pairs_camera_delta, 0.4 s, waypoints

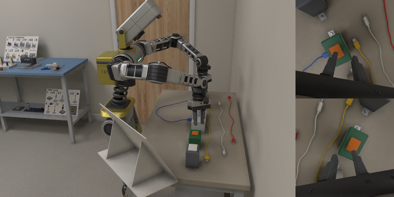R 265 123 1504, 3 98 22, -90 12 -43, 34. L 370 -54 1933, 12 88 46, 61 30 -73, 34. Base. Camera 806, -4 -93 -37

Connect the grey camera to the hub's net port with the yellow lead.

R: position x=+16 y=+48 z=-108 rotation rx=-0.6 ry=+23.1 rz=+11.8 | L: position x=+39 y=+9 z=-16 rotation rx=-0.1 ry=-19.8 rz=-9.9
